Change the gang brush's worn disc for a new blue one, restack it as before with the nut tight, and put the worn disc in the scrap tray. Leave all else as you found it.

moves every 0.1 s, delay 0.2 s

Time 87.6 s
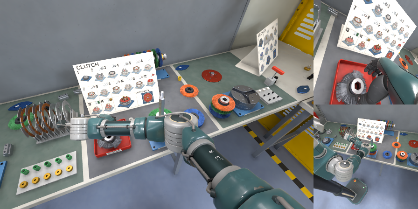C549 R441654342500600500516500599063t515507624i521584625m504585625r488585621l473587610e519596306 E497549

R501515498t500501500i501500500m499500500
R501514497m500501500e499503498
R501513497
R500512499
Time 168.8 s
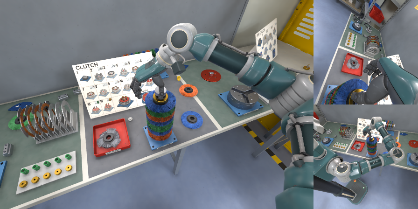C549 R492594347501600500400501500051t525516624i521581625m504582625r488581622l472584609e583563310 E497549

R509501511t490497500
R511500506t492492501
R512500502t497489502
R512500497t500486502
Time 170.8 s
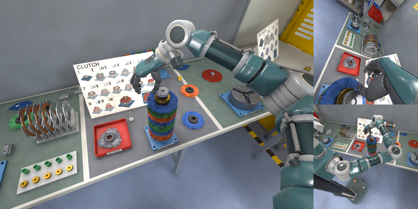C549 R494594352501600500400501500037t517529622i521581625m504582625r488581622l472584609e584563309 E497549

R513502488t501479502
R507502483t507483501
R500501481t511491501
R493500483t515499501e502498499
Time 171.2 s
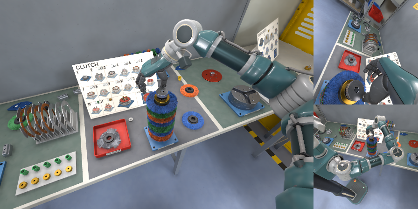C549 R499594350501600500400501499058t502508623i521581625m504582625r488581622l472584609e587564305 E497549

R487500487t515506501
R483500492t512511501
R482500498t505515500
R484500506t499516500
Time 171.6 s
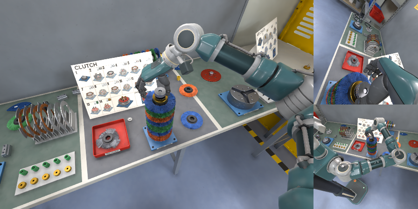C549 R497595345501600500400501500069t520497624i521581625m504582625r488581622l472584609e586563307 E497549

R489500512t493516500
R496501515t489513500
R502501516t486506500
R508502514t486499501
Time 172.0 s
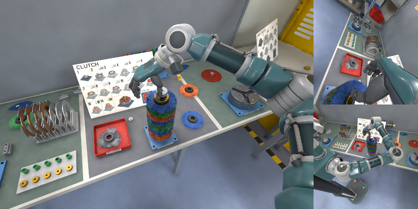C549 R492594348501600500400501500050t529517623i521581625m504582625r488581622l472584609e583563310 E497549

R512502509t487493501
R514502503t490488501
R514502497t494485501
R513502491t500483501
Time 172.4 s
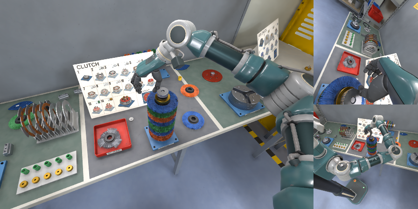C549 R495594352501600500400501500040t512526623i521581625m504582625r488581622l472584609e584563309 E497549

R510501486t505484501
R504501482t509489501
R497500480t513495502
R490500482t516501502e502497499
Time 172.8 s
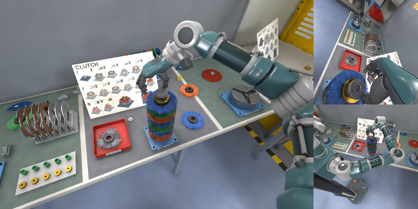C549 R499595349501600500400501499060t502507622i521581625m504582625r488581622l472584609e588564305 E497549

R484500486t516507502
R480500493t511513501
R479501501t504516500
R483501510t499517500
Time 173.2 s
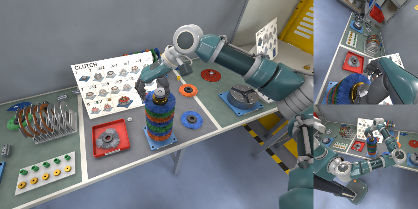C549 R496595344501600500400501500068t521498624i521581625m504582625r488581622l472584609e586563307 E497549

R489500516t496511500
R498500520t491507500
R505501519t489502500
R512501515t490496500
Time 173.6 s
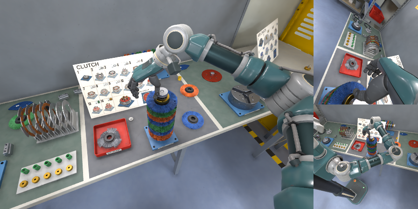C549 R491595349501600500400501500048t525518624i521581625m504582625r488581622l472584609e582563310 E497549

R517501510t492493500
R519500501t495491501
R519500492t498491501
R516499483t501493501
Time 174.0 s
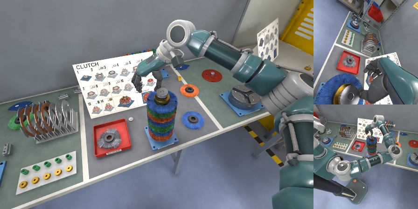C549 R496595354501600500400501500048t513518624i521581625m504582625r488581622l472584609e584564308 E497549

R513498480t503495500
R511497485t506498500
R508497492t506501500
R504498498t503502500
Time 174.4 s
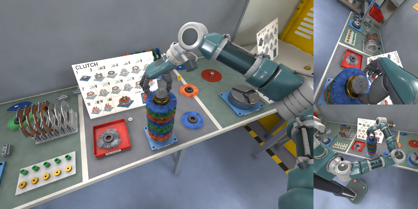C549 R503595348500600500400500499057t511509624i521581625m504582625r488581622l472584609e590564304 E497549

Rt501503500
hold
hold
R499501500
